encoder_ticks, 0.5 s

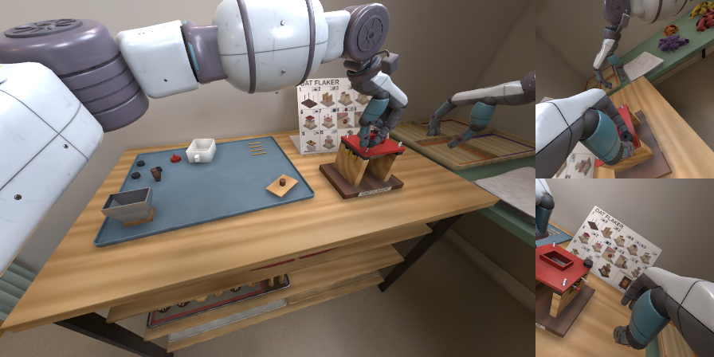R joints 138 89 -87 100 90 -61 7, 704 -590 166, 11 5 -99, 99 11 11, 45, tips 22 25 153, 29 90 155, 6 91 154. L joints 139 4 -87 84 101 -58 3, 675 -336 182, 0 0 -100, -20 98 0, 10, tips 23 -36 153, 24 -76 155, 9 -56 79. Torso joints 280. Camera 263 -9 401, 78 -8 -62, -11 -99 0
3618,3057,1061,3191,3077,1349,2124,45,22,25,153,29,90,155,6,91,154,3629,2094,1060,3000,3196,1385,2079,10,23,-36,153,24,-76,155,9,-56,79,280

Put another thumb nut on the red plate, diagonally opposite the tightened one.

3618,3058,1062,3191,3077,1348,2124,45,22,24,153,29,90,155,6,91,154,3626,2095,1058,3003,3192,1388,2080,0,23,-45,151,24,-67,152,9,-56,79,280
